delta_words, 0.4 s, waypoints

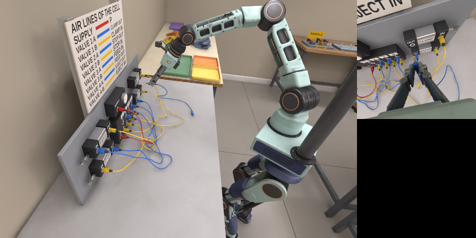R -89 478 896, -52 86 5, 8 0 100, 14. Base. Camera 692, 5 62 78, 100 -8 0

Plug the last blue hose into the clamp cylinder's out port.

R left 38 down 11 away 3 tipleft 1 close 14
